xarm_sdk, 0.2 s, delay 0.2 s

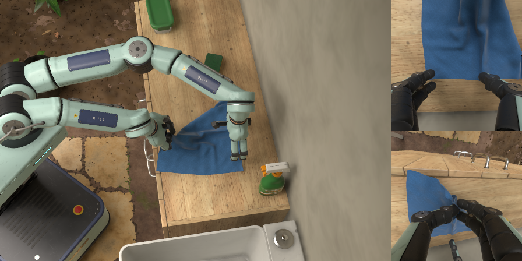R 476 460 898, 7 42 -91, -72 65 25, 0, tips 0 -6 173, 15 9 176, -15 8 176. L 676 584 884, 1 -1 -100, -72 70 -1, 97, tips 0 61 177, 15 -58 178, -15 -60 178. Camera 1002 -119 2509, -25 36 -90, 81 59 1
right.set_servo_cartesian([476.4, 460.1, 898.4, 164.7, 20.1, -137.5])
right.set_gripper_position(0)
right.move_thumb(0.0, -6.0, 173.0)
right.move_index(15.2, 8.8, 176.2)
right.move_middle(-15.2, 8.5, 176.0)
left.set_servo_cartesian([675.6, 584.2, 883.7, -179.3, 0.0, -134.3])
left.set_gripper_position(542)
left.move_thumb(0.0, 60.9, 176.8)
left.move_index(15.2, -57.8, 177.6)
left.move_middle(-15.2, -59.7, 177.9)

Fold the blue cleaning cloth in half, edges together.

right.set_servo_cartesian([476.6, 459.9, 898.3, 164.7, 20.1, -137.5])
right.move_thumb(0.0, 14.0, 161.7)
right.move_index(15.2, -9.9, 167.1)
right.move_middle(-15.2, -8.9, 167.9)
left.set_servo_cartesian([646.5, 607.2, 894.7, -179.3, 0.0, -134.8])
left.set_gripper_position(431)
left.move_thumb(0.0, 50.2, 176.4)
left.move_index(15.2, -48.1, 177.6)
left.move_middle(-15.2, -47.9, 177.9)
